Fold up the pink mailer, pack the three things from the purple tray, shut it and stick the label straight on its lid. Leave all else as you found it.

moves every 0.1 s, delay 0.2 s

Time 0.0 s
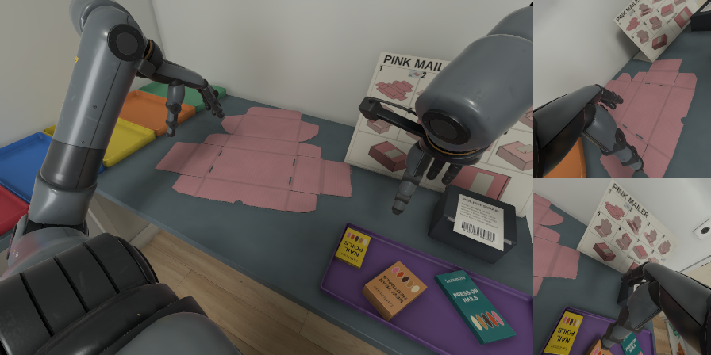C542 R562577327500600499568501573096t517487622i529606624m506607625r482607621e605533242 L463570373499600499431499428096t517513622i529394623m506393625r482393621e414592311 E544542

hold
E510502
E535506
E568511
E599515
E616518
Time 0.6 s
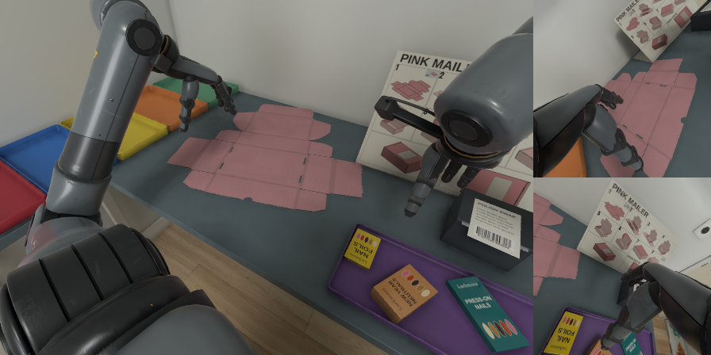C543 R574577319500600499577501564096t517487622i529606624m506607625r482607621e606532229 L482570377499600499423499437096t517513622i529394623m506393625r482393621e424592321 E551543

E617519
E600516
E567511
hold
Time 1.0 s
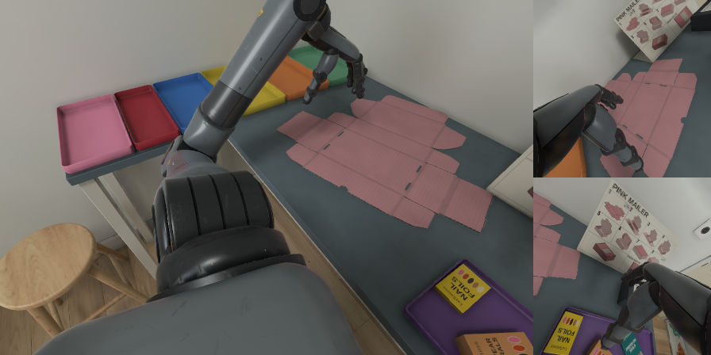C548 R607575276499600499598501520096t517487622i529606624m506607625r482607621e593531181 L553569370499600499402499481096t517513622i529394623m506393625r482393621e476591348 E579548

hold
hold
hold
hold
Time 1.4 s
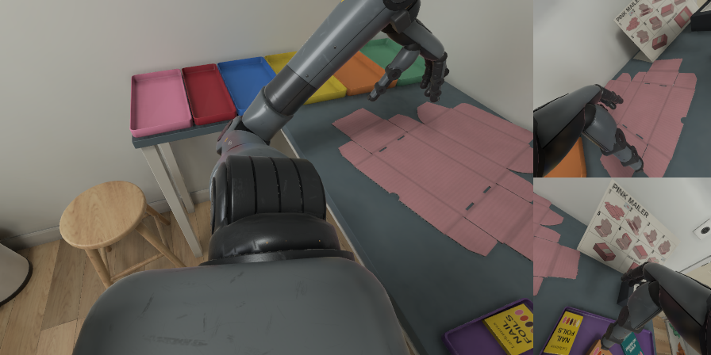C549 R612575263499600500600501508096t517487622i529606624m506607625r482607621e586531171 L569568363499600500400499493096t517513622i529394623m506393625r482393621e491590351 E586549

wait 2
E490499
E469497
E438494
E407491
E379488
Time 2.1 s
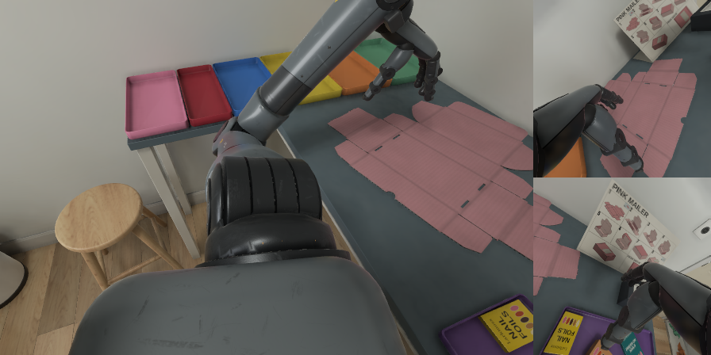C548 R609575271499600499599501515096t517487622i529606624m506607625r482607621e590531177 L560568368499600500401499486096t517513622i529394623m506393625r482393621e482590349 E582548

E359486
E349486
E349486
E359487
